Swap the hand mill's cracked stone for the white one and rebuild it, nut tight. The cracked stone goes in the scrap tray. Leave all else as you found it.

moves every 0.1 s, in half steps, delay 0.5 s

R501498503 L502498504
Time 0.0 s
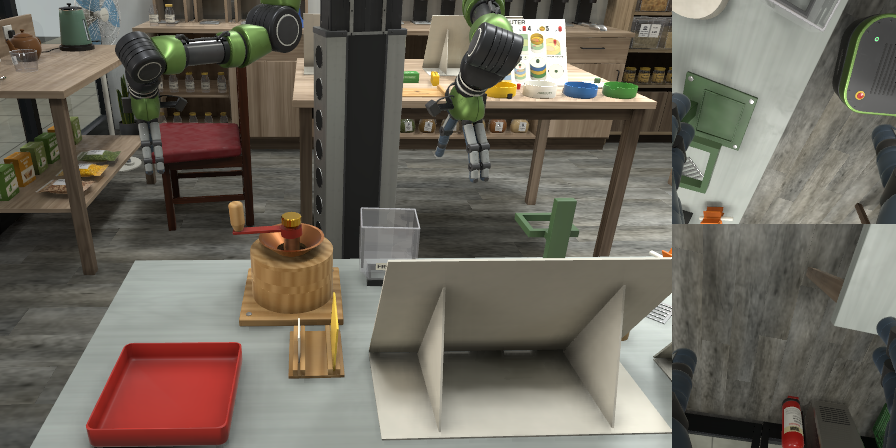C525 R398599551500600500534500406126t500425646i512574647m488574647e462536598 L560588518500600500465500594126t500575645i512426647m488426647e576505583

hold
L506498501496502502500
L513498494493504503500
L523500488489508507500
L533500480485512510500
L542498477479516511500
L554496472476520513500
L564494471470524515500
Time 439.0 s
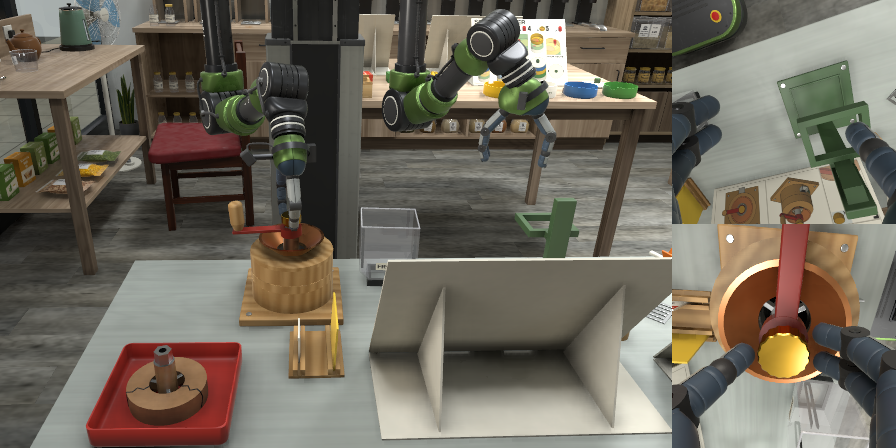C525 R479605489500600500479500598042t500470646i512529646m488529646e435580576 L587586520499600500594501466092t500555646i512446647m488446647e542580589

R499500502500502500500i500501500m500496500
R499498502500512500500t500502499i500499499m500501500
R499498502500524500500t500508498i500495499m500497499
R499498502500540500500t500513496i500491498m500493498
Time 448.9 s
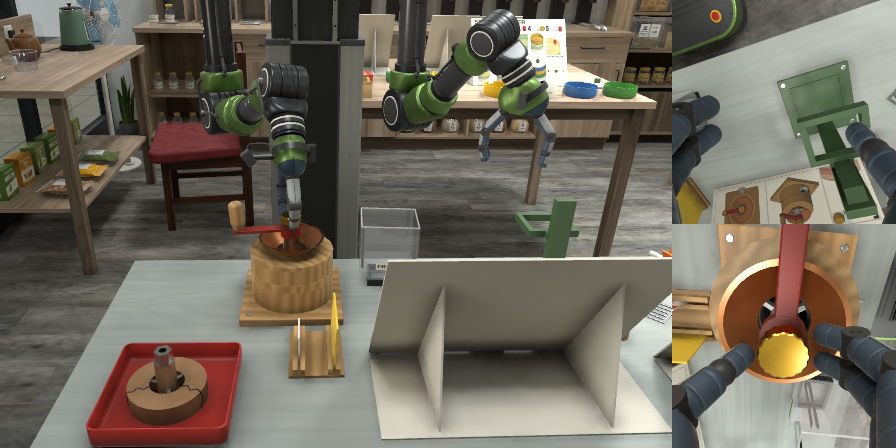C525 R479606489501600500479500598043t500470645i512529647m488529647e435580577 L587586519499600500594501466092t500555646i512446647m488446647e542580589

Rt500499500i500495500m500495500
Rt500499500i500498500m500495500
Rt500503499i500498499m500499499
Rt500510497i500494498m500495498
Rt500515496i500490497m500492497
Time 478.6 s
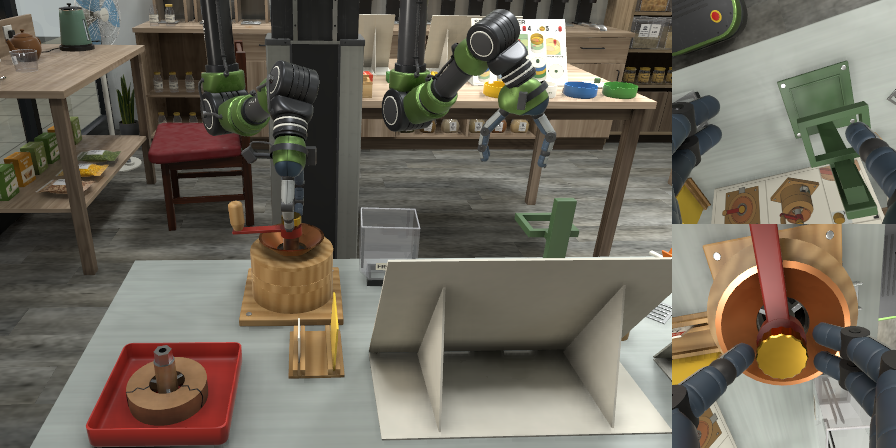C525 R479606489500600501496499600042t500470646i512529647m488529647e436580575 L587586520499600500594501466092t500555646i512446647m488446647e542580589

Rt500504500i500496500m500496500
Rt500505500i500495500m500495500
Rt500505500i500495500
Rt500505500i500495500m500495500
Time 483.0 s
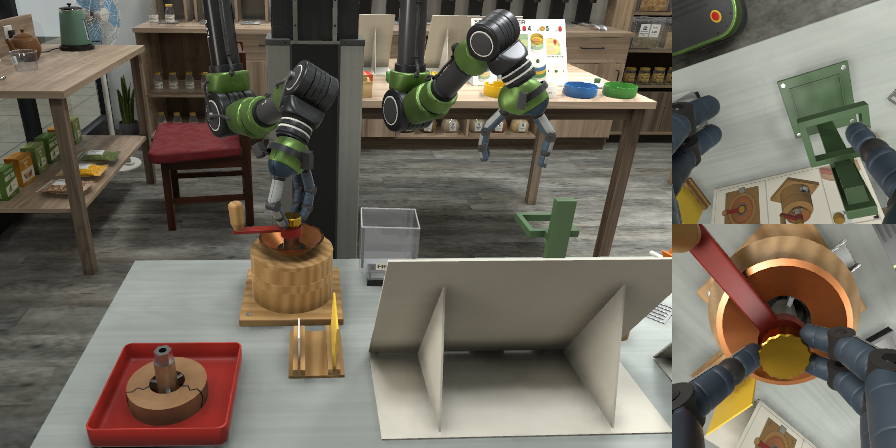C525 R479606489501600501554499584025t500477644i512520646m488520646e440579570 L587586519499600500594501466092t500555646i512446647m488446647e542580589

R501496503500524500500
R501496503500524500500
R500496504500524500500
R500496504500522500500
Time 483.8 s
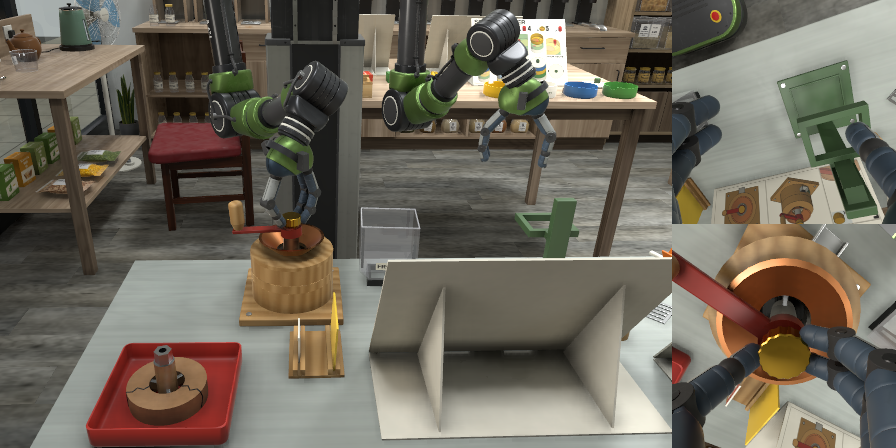C525 R479606489501600500575499566025t500477644i512519646m488520646e443578566 L587586519499600500594501466092t500555646i512446647m488446647e542580589

R501496503500502500500
hold
hold
R499498502500500500500
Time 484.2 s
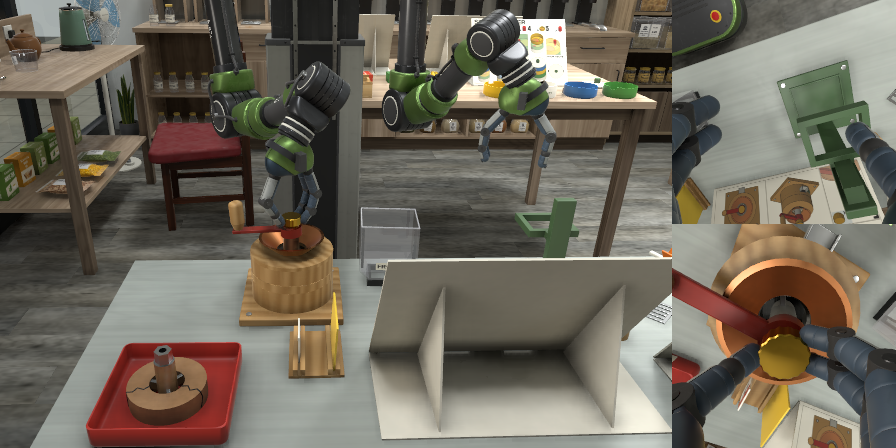C525 R479606489501600500581499558025t500477644i512519646m488520646e444578565 L587586519499600500594501466092t500555646i512446647m488446647e542580589

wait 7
Rt500519493i500484494m500484494
Rt500506499i500495499m500495499
Rt500499500i500501500m500501500
Rt500498500i500502500m500502500
R499500502t500497500i500503500m500503500
Rt500496500i500505500m500505500
Rt500494500i500508500m500507500
Rt500497500i500506500
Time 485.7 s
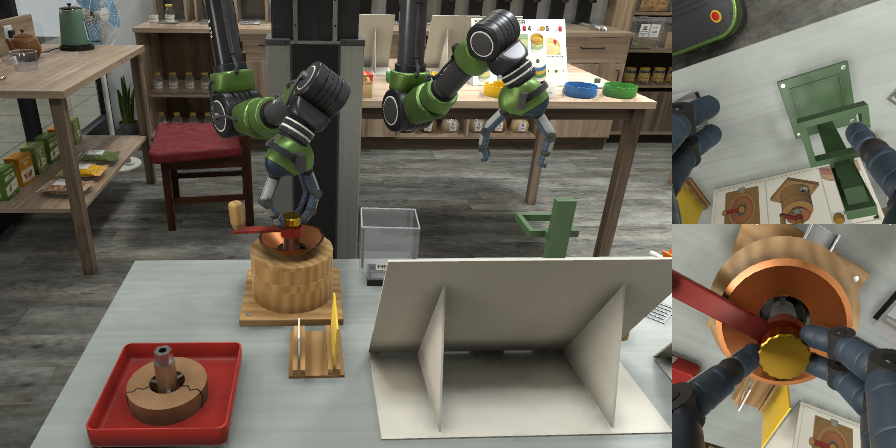C525 R479606489501600501582499558027t500476645i512520646m488520646e444578565 L587586520499600500594501466092t500555646i512446647m488446647e542580589

hold
hold
R499498502500496500500
R499498502500480500500
R498498503498456499500
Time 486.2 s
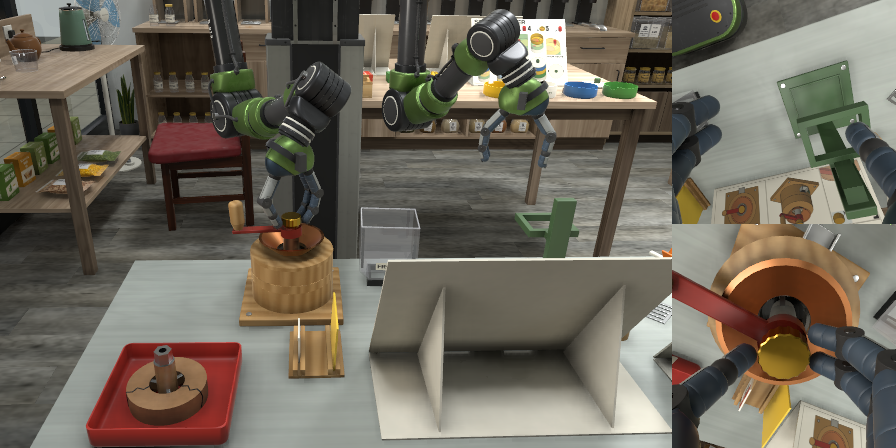C525 R479606489501600500582499558040t500470645i512527646m488527646e444578565 L587586520499600500594501466092t500555646i512446647m488446647e542580589

R498498503498426499500
R498498503498402499500
R499498502498390499500
R499498502498390499500
R497498501497412501500
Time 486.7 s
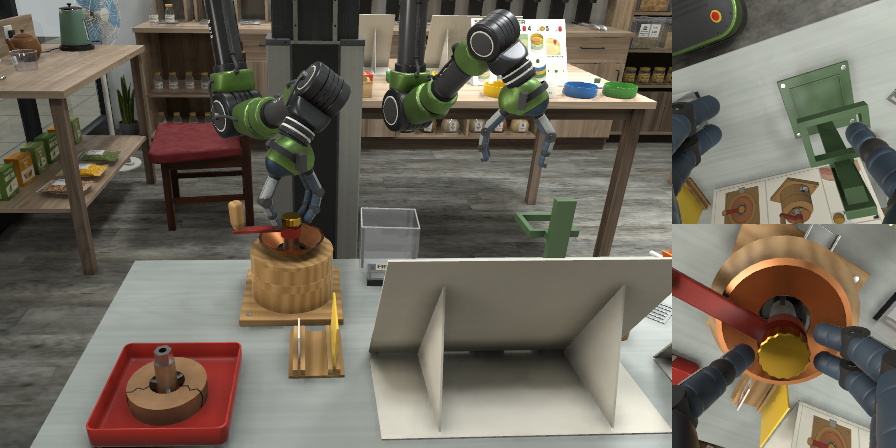C525 R479606489501600501580499560042t500470645i512529647m488529646e444578565 L587586519499600500594501466092t500555646i512446647m488446647e542580589

R497498501496440500500
R499500502498468499500
R499500502
hold
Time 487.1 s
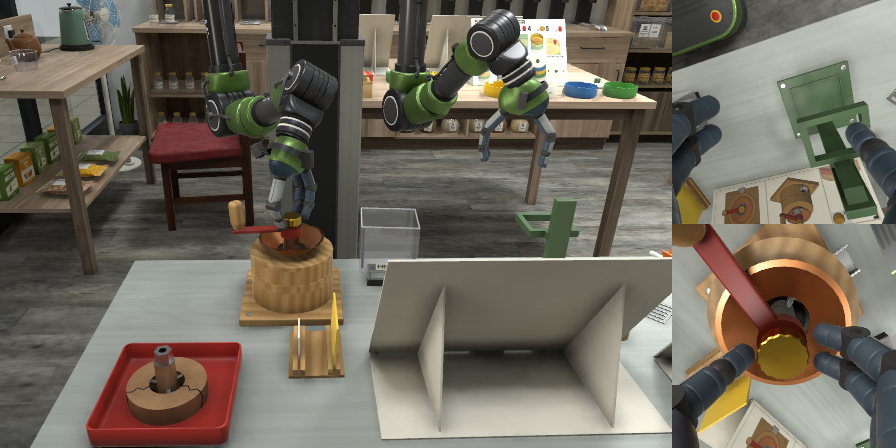C525 R479606489501600501540499591042t500470645i512529647m488529646e439579571 L587586520499600500594501466092t500555646i512446647m488446647e542580589

hold
Ri500499500
Rt500504500i500495500m500496500
hold
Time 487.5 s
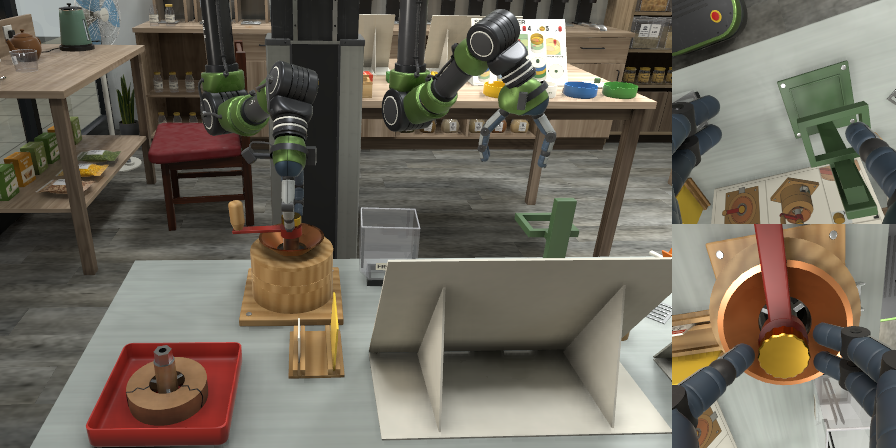C525 R479606489500600500500500600042t500470645i512529647m488529646e436580575 L587586520499600500594501466092t500555646i512446647m488446647e542580589

Ri500495500m500496500
Rt500504500i500495500m500496500
Rt500504500i500495500m500496500
Rt500499500i500495500m500496500
Ri500499500m500496500
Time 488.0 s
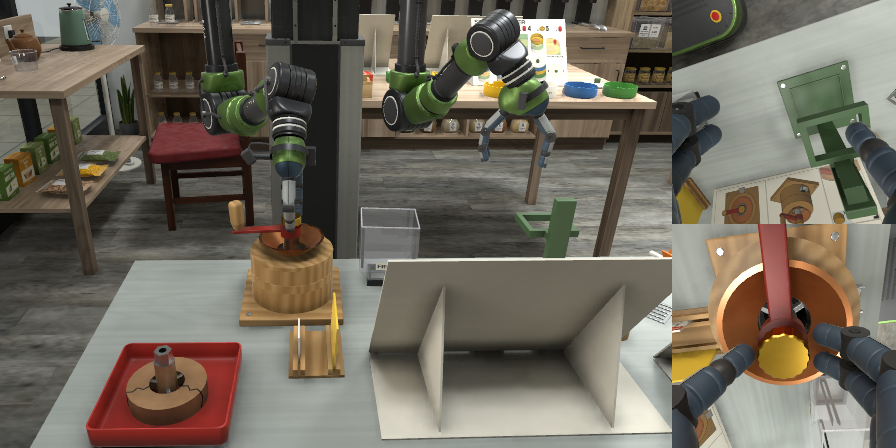C525 R479606489501600500498500600041t500470645i512528646m488529646e436580576 L587586519499600500594501466092t500555646i512446647m488446647e542580589

Rm500496500
Ri500499500m500501500
Rt500512497i500490497m500492498
Rt500523492i500482494m500484494
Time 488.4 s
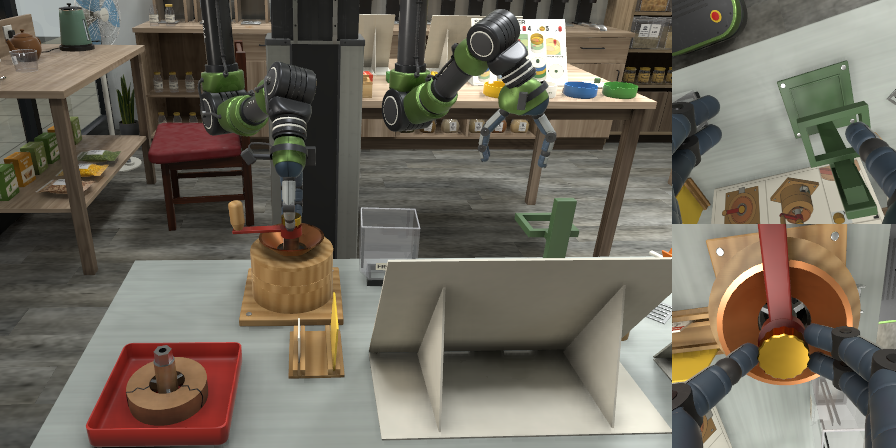C525 R479606489501600500498500600032t500474645i512522647m488524646e436580576 L587586519499600500594501466092t500555646i512446647m488446647e542580589

Rt500529487i500477490m500478491
Rt500527488
Rt500527488i500477490m500478491
Ri500477491
hold
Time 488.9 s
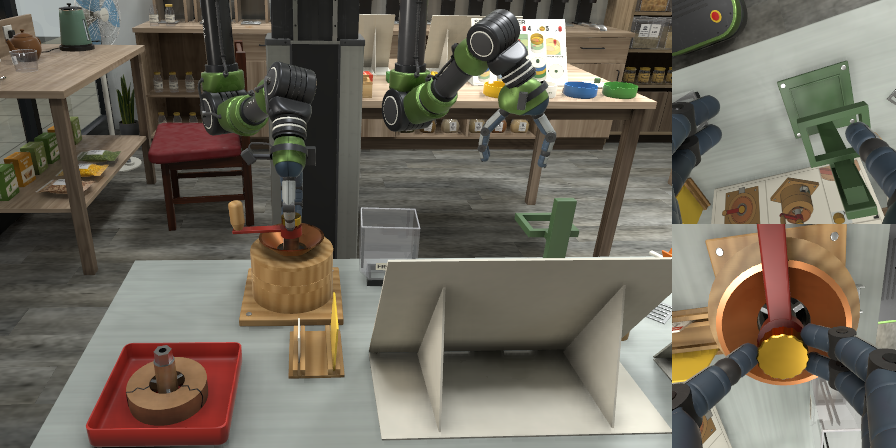C525 R479606489501600501498500600028t500475645i512520646m488520646e436580576 L587586520499600500594501466092t500555646i512446647m488446647e542580589

R499496502498502499500
R499498502498506499500
R501498503500510500500
R501498503500512500500
R501496503500512500500
R499498502500512500500
R499498502500512500500
R499498502500512500500
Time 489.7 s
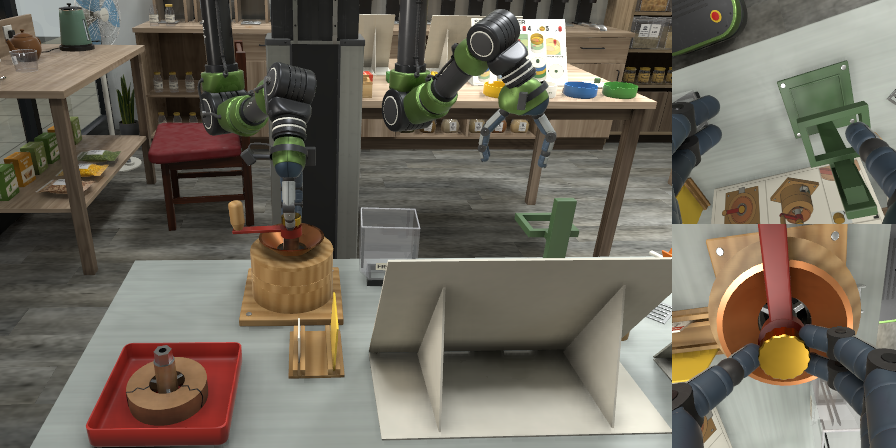C525 R479606489501600500499500600026t500477644i512519646m488520646e436580576 L587586519499600500594501466092t500555646i512446647m488446647e542580589

R499498502498512499500
R501496503497514501500
R501496503497514501500
R501496503500514500500
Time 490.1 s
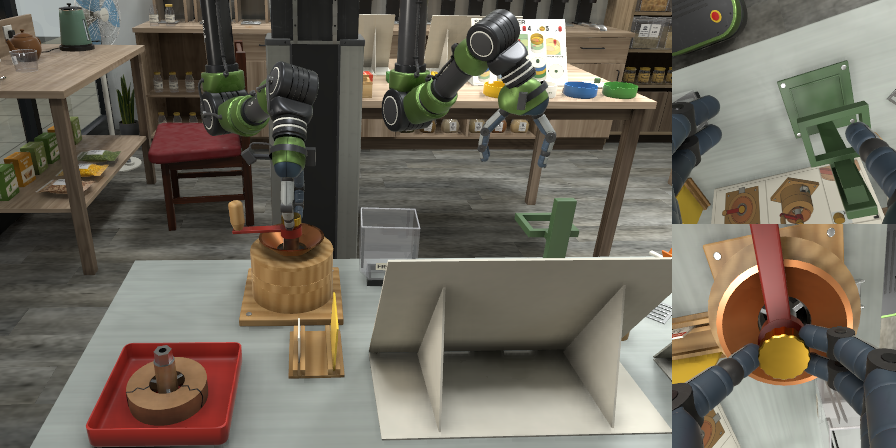C525 R479606489501600501505499600026t500477644i512519646m488520646e436580575 L587586519499600500594501466092t500555646i512446647m488446647e542580589

R501496503500512500500
R501496503500514500500
R501496503500514500500
R501496503500514500500
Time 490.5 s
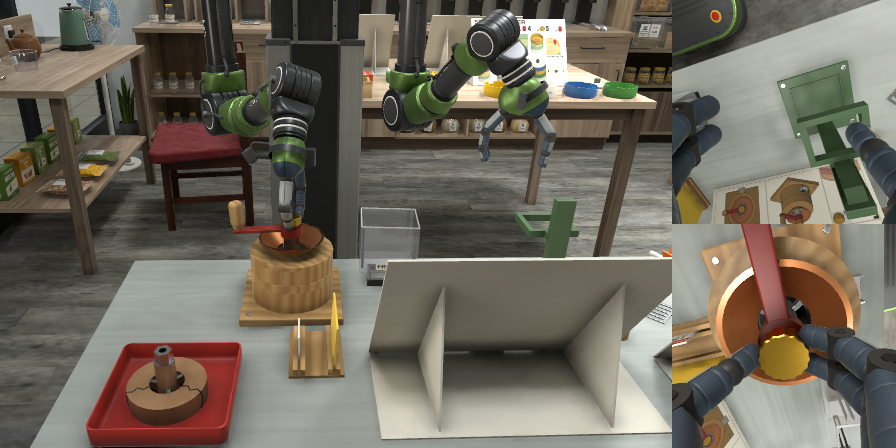C525 R479606489501600500511500599026t500476644i512519646m488520646e436580575 L587586520499600500594501466092t500555646i512446647m488446647e542580589

R501496503500512500500
R501496503498510499500
R501496503498508499500
hold
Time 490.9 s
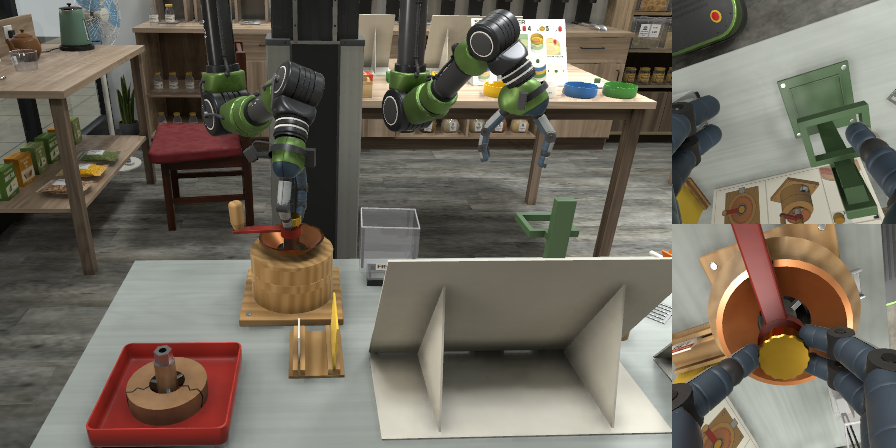C525 R479606489501600500518499598026t500476644i512519646m488520646e437580574 L587586519499600500594501466092t500555646i512446647m488446647e542580589

R501496503500506500500
R499496502500506500500
R499496502500506500500
R501496503499506502500
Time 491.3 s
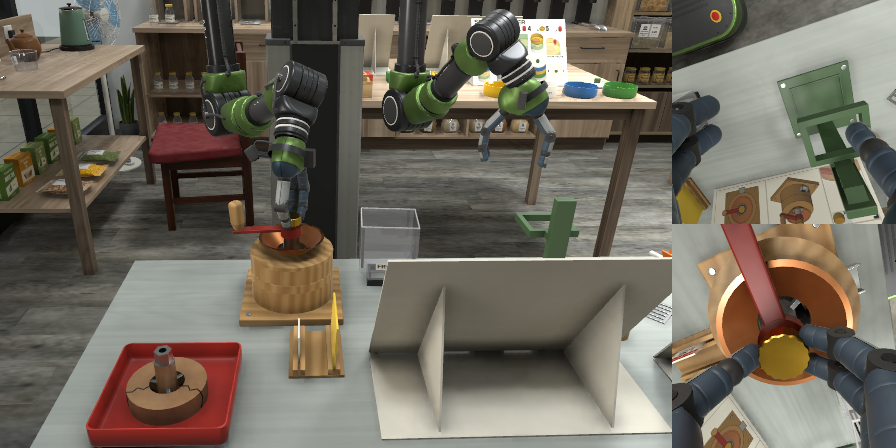C525 R479606489501600501525499597026t500476644i512519646m488520646e437580573 L587586519499600500594501466092t500555646i512446647m488446647e542580589

R501496503499506502500
R501496503500506500500
R501496503498506499500
R501496503498506499500
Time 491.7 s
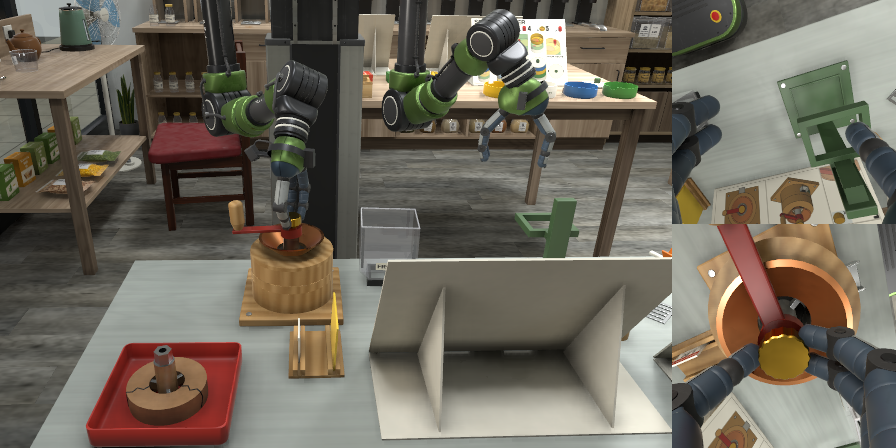C525 R479606489501600501527499596026t500476644i512519646m488520646e438579573 L587586519499600500594501466092t500555646i512446647m488446647e542580589

R502496501498506499500
R502496501500508500500
R502496501500512500500
R502496501500514500500
